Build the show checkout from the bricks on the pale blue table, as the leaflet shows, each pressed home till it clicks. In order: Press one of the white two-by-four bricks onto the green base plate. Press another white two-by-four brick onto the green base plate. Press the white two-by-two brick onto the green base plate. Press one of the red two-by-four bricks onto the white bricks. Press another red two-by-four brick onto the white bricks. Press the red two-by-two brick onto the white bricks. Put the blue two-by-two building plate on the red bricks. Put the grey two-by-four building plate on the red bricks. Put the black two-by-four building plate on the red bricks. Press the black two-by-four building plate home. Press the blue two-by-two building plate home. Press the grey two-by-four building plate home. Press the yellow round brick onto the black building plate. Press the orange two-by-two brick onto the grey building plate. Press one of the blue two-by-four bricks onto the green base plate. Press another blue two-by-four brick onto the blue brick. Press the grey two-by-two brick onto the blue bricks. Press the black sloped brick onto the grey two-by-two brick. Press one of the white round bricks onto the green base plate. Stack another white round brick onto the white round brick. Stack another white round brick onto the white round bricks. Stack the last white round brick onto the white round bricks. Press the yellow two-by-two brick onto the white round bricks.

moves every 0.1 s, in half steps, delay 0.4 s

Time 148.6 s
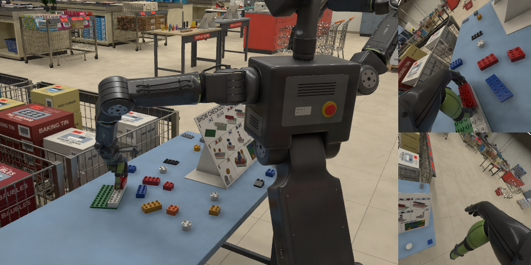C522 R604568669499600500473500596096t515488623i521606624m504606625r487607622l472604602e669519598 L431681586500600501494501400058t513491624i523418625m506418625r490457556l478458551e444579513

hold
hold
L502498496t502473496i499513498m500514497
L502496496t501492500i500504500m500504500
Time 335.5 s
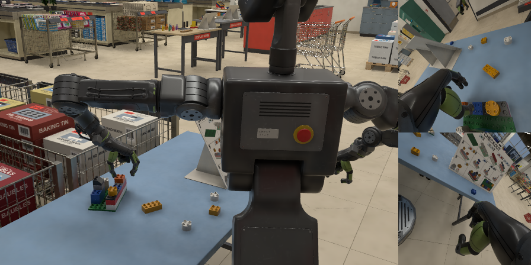C522 R623666564500600500432500574026t516518606i516576608m506543574r490540567l479539560e683596489 L442665565501600501403501477047t515484624i524422626m506422625r490460564l479461558e418573502

L600512423500554500500
L600512423500554500500
L598516421500554500500
L590522430500550500500
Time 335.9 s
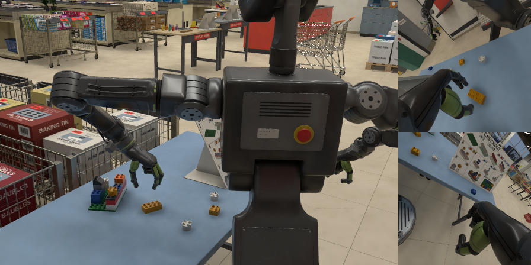C522 R623666564500600500432500573026t516518606i516576608m506543574r490540567l479539560e683596489 L464667548501600500401500517047t515484624i524422626m506422625r490460566l478461559e418573503

L578530440500544500500
L549540462500536500500
L522544483500526500500
L505530496500514500500
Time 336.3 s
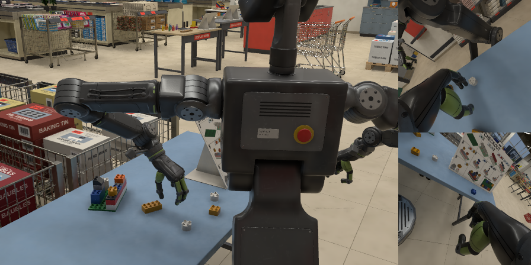C522 R623666564500600500432500574026t516518606i516576608m506543574r490540567l479539560e683596489 L485671531500600501416499554047t515484624i524422626m506422625r490460566l478461560e419584509

hold
L499500498
hold
L500500500
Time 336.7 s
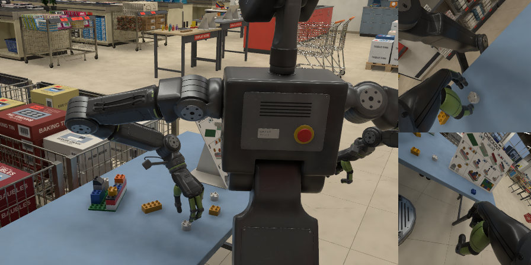C522 R623666564500600500432500574026t516518606i516576608m506543574r490540567l479539560e683596489 L494680524500600501432499573047t515484624i524422626m506422625r490460566l478461560e422595516

L501510502499500498500
L501520502
L501526502
L500526500
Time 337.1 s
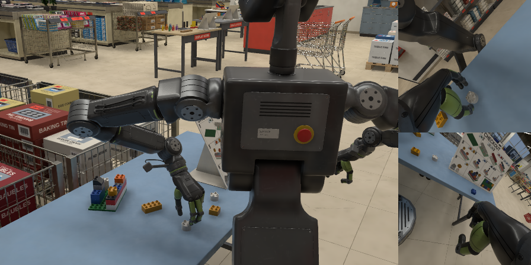C522 R623666564500600500432500573026t516518606i516576608m506543574r490540567l479539560e683596489 L494680524500600501432499573047t515484624i524422626m506422625r490460566l478461560e422595516

L500516500
hold
hold
hold
